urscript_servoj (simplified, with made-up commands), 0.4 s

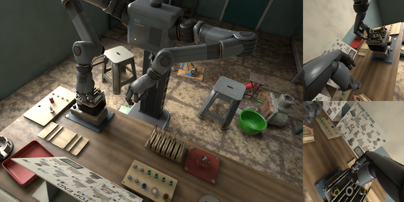R joints 116 57 -120 115 86 -39 61, 565 -70 200, -20 -8 -98, 91 36 -22, 4, tips 17 37 123, 24 54 124, 6 61 124, -13 41 58. L joints 76 90 -76 138 72 -47 40, 504 145 243, 0 0 -100, -83 56 0, 47, tips 17 -15 124, 26 -78 125, 6 -78 125, -13 -40 66. Torso joints 686. Base. Camera 1014 399 832, -65 -24 -72, -43 90 9
right: servoj([2.0303, 0.9891, -2.0951, 2.0018, 1.4979, -0.6873, 1.0562])
right: rq_move(245)
right: set_thumb([0.017, 0.037, 0.123])
right: set_index([0.024, 0.054, 0.124])
right: set_middle([0.006, 0.061, 0.124])
right: set_ring([-0.013, 0.041, 0.058])
left: servoj([1.3181, 1.5781, -1.3268, 2.4034, 1.2498, -0.8170, 0.7034])
left: rq_move(130)
left: set_thumb([0.017, -0.015, 0.124])
left: set_index([0.026, -0.078, 0.125])
left: set_middle([0.006, -0.078, 0.125])
left: set_ring([-0.013, -0.040, 0.066])
set_torso([0.686])
set_base([0.000, 0.000, 0.0000])

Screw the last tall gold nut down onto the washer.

right: servoj([2.0596, 0.8474, -2.0695, 1.9634, 1.5061, -1.0766, 2.0221])
right: rq_move(255)
right: set_thumb([0.018, 0.054, 0.116])
right: set_index([0.023, 0.047, 0.121])
right: set_middle([0.006, 0.053, 0.121])
right: set_ring([-0.013, 0.042, 0.057])
left: servoj([1.3199, 1.5748, -1.3262, 2.4027, 1.2492, -0.8200, 0.7056])
left: rq_move(129)
left: set_thumb([0.016, -0.015, 0.124])
left: set_index([0.026, -0.079, 0.125])
left: set_middle([0.006, -0.079, 0.125])
set_base([0.000, 0.000, -0.0004])
